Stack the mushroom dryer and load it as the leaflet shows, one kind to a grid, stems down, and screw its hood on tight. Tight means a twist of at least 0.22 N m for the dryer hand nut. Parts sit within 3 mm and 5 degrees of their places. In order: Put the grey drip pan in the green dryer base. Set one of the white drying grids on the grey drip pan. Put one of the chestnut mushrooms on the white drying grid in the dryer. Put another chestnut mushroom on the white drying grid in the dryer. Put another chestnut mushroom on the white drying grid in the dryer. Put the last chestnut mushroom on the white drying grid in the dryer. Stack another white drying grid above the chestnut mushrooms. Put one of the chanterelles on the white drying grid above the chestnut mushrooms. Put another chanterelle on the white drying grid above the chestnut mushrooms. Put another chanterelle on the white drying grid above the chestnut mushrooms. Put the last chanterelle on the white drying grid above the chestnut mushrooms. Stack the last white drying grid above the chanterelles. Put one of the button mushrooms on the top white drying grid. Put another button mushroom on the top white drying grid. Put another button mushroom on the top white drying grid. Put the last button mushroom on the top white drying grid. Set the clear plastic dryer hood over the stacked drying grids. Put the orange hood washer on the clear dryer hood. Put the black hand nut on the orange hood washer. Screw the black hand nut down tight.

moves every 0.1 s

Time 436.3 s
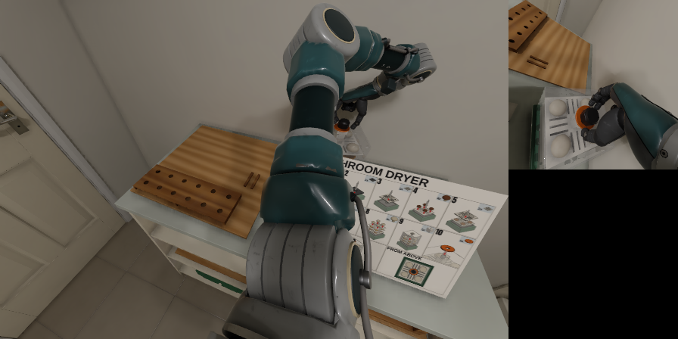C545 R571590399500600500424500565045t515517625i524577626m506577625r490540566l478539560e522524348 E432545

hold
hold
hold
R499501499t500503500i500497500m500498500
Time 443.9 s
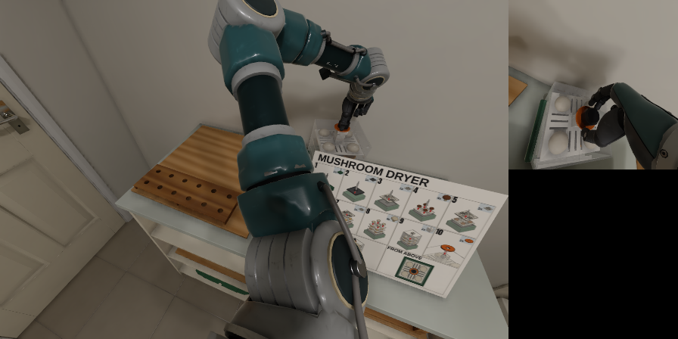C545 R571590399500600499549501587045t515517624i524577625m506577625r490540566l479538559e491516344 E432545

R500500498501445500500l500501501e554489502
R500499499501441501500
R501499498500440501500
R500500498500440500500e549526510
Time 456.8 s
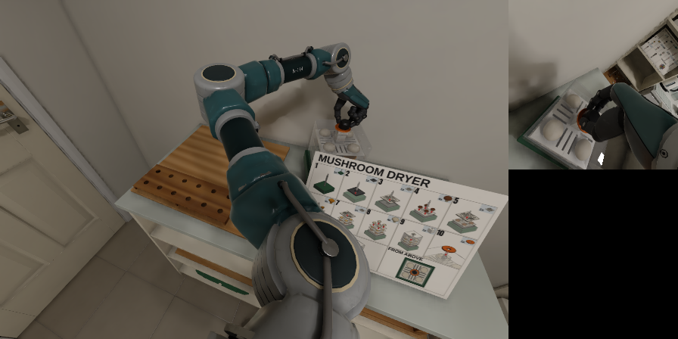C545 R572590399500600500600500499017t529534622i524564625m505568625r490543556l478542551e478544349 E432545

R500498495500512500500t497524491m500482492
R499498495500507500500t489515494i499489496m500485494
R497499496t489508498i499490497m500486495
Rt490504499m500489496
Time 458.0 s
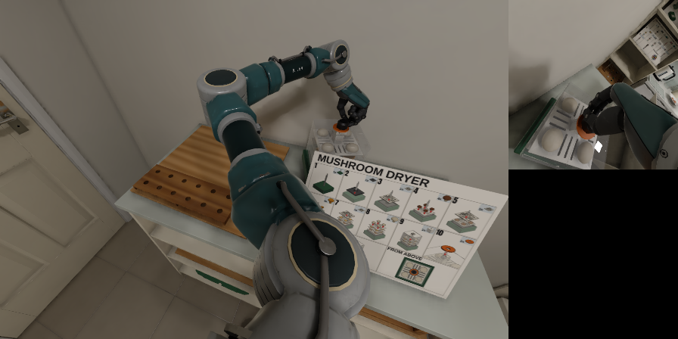C545 R572590399501600500600499490000t529549618i523557624m506560625r490543556l478542551e479547350 E432545

Rt487489505i500498500m500496499r500500501l500500501
R497502497t487487505i500499500m500497499r500499502l501499502e504498501
R498502497t486486505i500500499m500498499r500498503l501499503
R499502497i500501500r500498504l501499503
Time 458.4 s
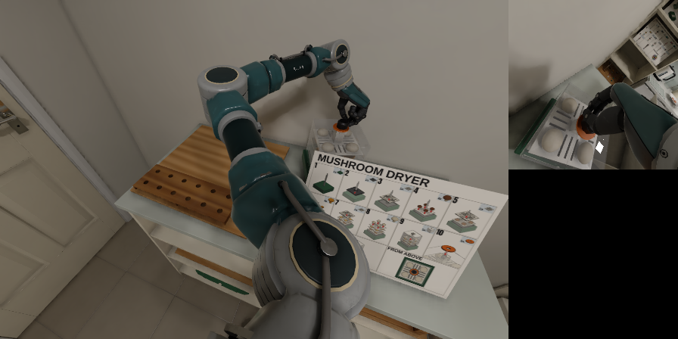C545 R572589399501600500600499490000t529548619i523557625m506560625r490542559l479541553e479545350 E432545

R499502497t486486505r500499504l500499503
R499501498t487485505m500498500l500499503
R500501497r500500503
R501501497l501499502
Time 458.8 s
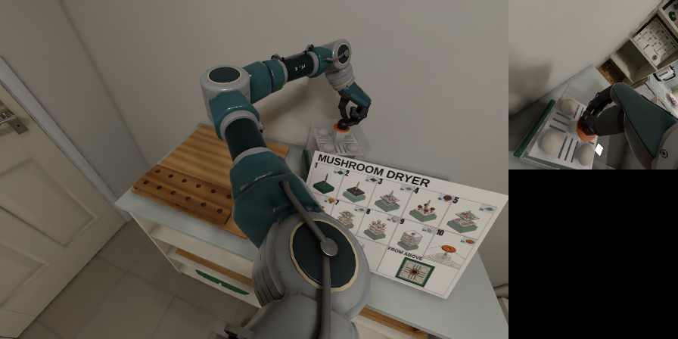C545 R573589400501600500600499490000t527545620i523558625m506558625r490541563l478540557e480546350 E432545

R500502497i500503500m500502500
R500502497r500500501
R501502497t490485505m500503500r500500502l500500502
R502501496t488483505
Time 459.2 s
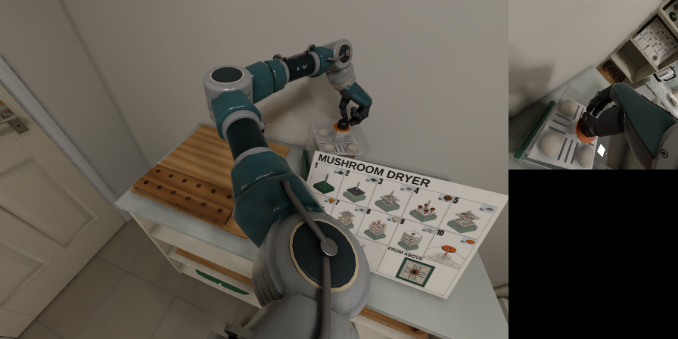C545 R574589401501600500600499490004t527542622i523561625m506561625r490541565l479539559e482546351 E432545

R502501496t486482504
R501502496t484482503
R501502497t482482503r500499501
R501502497t480483502
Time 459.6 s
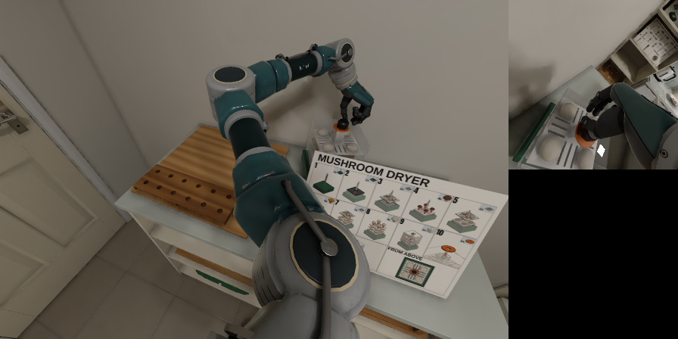C545 R576589401501600500599500490010t524536623i524561625m506561625r490541566l479539559e483546351 E432545

R501503497t478483501
R501503496t477485500
Rt478486500
Rt482491499
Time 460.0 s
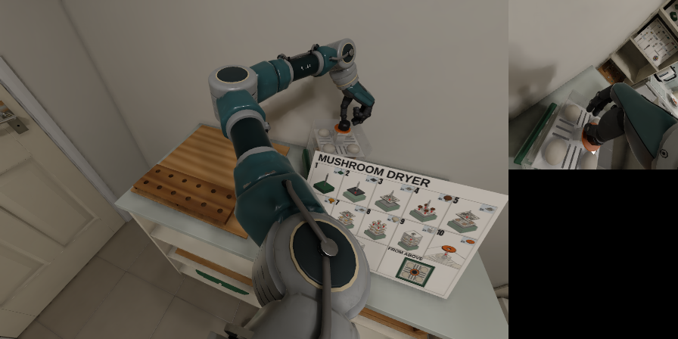C545 R577589401500600500599500490019t511527625i524561625m506561625r490540566l479539559e484546351 E432545

Rt485493499
Rt488495499
hold
Rt490496499
R500501496t491497499
Rt492498499
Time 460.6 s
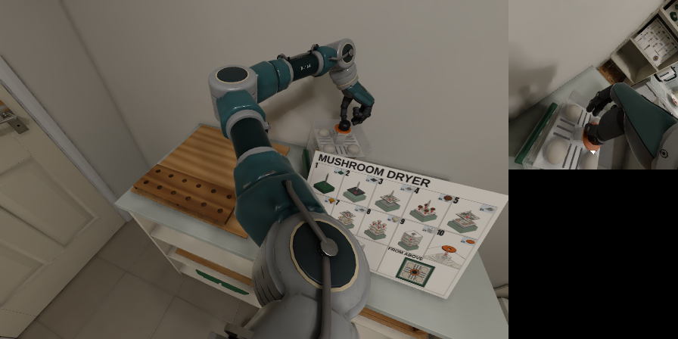C545 R576590402500600500600500490018t511528625i524561625m506561625r490540566l479539559e484546351 E432545

R501501497t492498499
R501501497t492499499
R501500498t492499499
R501500498t492500499
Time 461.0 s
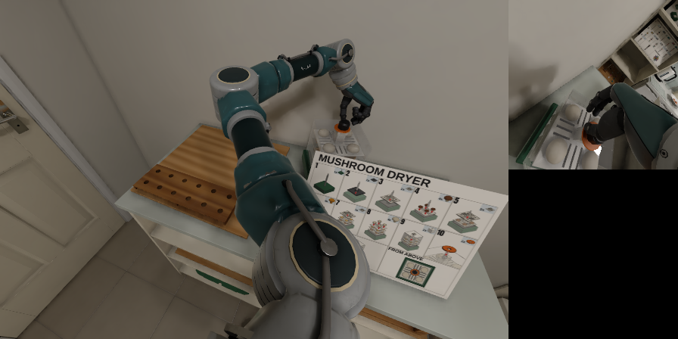C545 R576590402500600500599500490018t513528625i524561625m506561625r490540566l479539559e485546351 E432545

R502499498t493501499
R502499498t493502499
R502499498
R502499498t493503499
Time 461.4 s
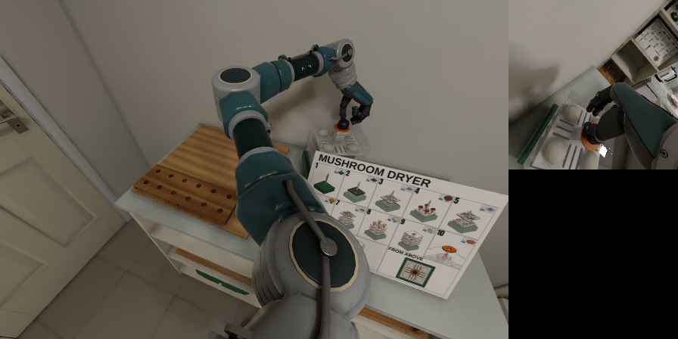C545 R577590404500600500600500490018t514529625i524561625m506561625r490540566l479539559e486546352 E432545

R503498498t493504498
R503498498
R503499499t493504498
Rt494504499
